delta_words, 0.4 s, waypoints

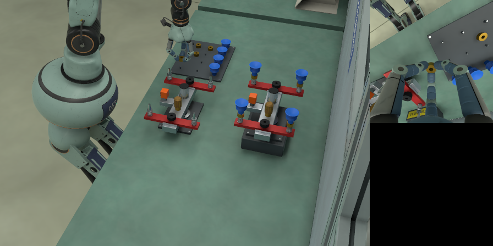R -23 1131 1651, 0 100 1, 96 -1 29, 16, tips 0 -16 146, 13 7 146, -14 8 146. Base. Camera 1230, -1 66 75, 100 1 0

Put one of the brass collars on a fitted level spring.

R left 30 up 48 near 78 ccw 1 close 15t500511494i486493492m516491491
